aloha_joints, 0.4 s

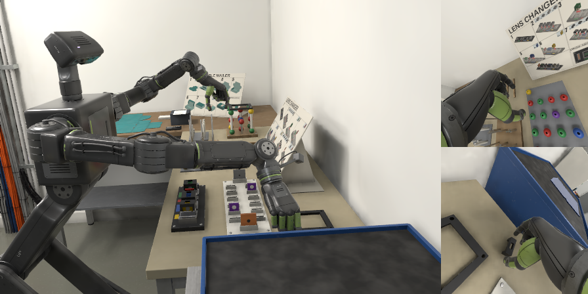R joints 87 16 -98 42 -122 83 -85, 681 -267 32, 0 0 -100, 43 -90 0, 37, tips 15 11 124, 15 82 125, 6 43 74, -10 40 66, -21 39 59. L joints 103 81 -75 111 73 -92 50, 441 431 238, 0 -1 -100, -91 -41 0, 37, tips 15 -11 124, 15 -82 125, 7 -44 74, -10 -40 66, -22 -39 59. Torso joints 380. Base. Camera 621 -1191 558, -11 95 -29, 99 9 -6
[1.794, 1.416, -1.307, 1.940, 1.266, -1.610, 0.877, 0.39, 0.015, -0.011, 0.124, 0.015, -0.082, 0.125, 0.007, -0.044, 0.074, -0.010, -0.040, 0.066, -0.022, -0.039, 0.059, 1.519, 0.285, -1.713, 0.736, -2.136, 1.454, -1.480, 0.38, 0.015, 0.011, 0.124, 0.015, 0.082, 0.125, 0.006, 0.043, 0.074, -0.010, 0.040, 0.066, -0.021, 0.039, 0.059, 0.380, 0.000, 0.000, 0.000]

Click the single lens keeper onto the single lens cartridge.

[1.794, 1.416, -1.307, 1.940, 1.266, -1.610, 0.877, 0.39, 0.015, -0.011, 0.124, 0.015, -0.082, 0.125, 0.007, -0.044, 0.074, -0.010, -0.040, 0.066, -0.021, -0.039, 0.059, 1.497, 0.278, -1.719, 0.723, -2.142, 1.433, -1.472, 0.38, 0.015, 0.011, 0.124, 0.015, 0.082, 0.125, 0.006, 0.044, 0.074, -0.010, 0.040, 0.066, -0.021, 0.039, 0.060, 0.380, 0.000, 0.000, 0.000]
